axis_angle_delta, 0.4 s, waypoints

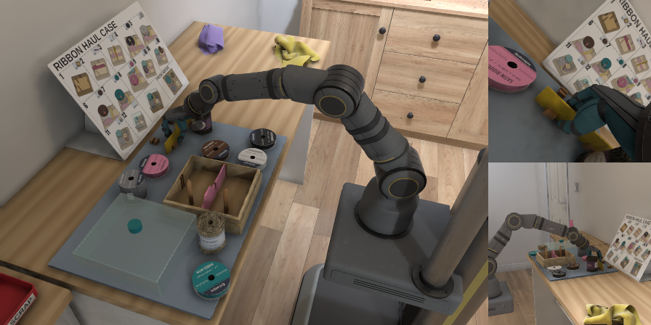R 650 -16 28, 11 0 -99, 99 -5 11, 14, tips 12 26 104, 20 53 105, 6 54 105. Base. Camera 180 770 749, 24 -70 -67, -95 -32 0

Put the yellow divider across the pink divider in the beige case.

position: 0.0 0.0 -0.2; gripper: 0.1; thumb: 0.0 0.6 0.0; index: 0.0 -0.9 0.0; middle: 0.0 -0.8 0.0
base: 0.0 0.0 0.0
